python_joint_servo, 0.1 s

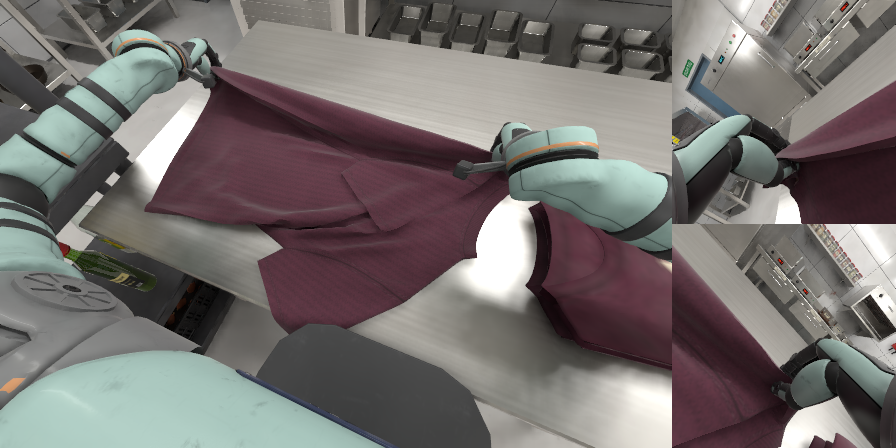R joints 69 45 -58 117 57 -108 113, 549 -84 56, 23 0 -97, 97 -1 22, 0, tips 13 37 102, 17 49 105, 5 48 105. L joints 24 74 -7 92 52 -51 56, 602 529 72, 36 11 -92, -88 -27 -38, 0, tips 16 -34 103, 19 -47 105, 8 -45 105. Torso joints 179. Base. Head 22 52. Camera 166 30 455, 39 23 -89, 37 -93 -8
right.servo_j([1.201, 0.783, -1.018, 2.050, 1.001, -1.883, 1.970])
right.gripper.move(0.000)
right.move_thumb(0.013, 0.037, 0.102)
right.move_index(0.017, 0.049, 0.105)
right.move_middle(0.005, 0.048, 0.105)
left.servo_j([0.420, 1.287, -0.128, 1.601, 0.909, -0.896, 0.974])
left.gripper.move(0.000)
left.move_thumb(0.016, -0.034, 0.103)
left.move_index(0.019, -0.047, 0.105)
left.move_middle(0.008, -0.045, 0.105)
torso.move(0.179)
base.move(0.000, 0.000, 0.000)
head.move(0.384, 0.909)

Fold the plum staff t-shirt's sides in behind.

right.servo_j([1.215, 0.773, -1.012, 1.990, 1.009, -1.838, 1.922])
right.move_thumb(0.017, 0.063, 0.086)
right.move_index(0.017, 0.027, 0.094)
right.move_middle(0.004, 0.037, 0.099)
left.servo_j([0.414, 1.282, -0.114, 1.601, 0.874, -0.864, 0.967])
left.move_thumb(0.018, -0.063, 0.086)
left.move_index(0.016, -0.026, 0.093)
left.move_middle(0.004, -0.035, 0.099)
